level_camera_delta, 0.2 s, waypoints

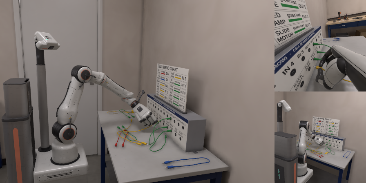R 160 506 1369, 67 72 19, 26 1 -97, 0, tips 23 53 155, 27 78 157, 9 64 89, -15 61 79, -32 60 72. Base. Camera 573, 1 20 98, 100 -4 0

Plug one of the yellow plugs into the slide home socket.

R504516502500500500501t504521489i503480487m500500500r500499500l501499500 B500499500
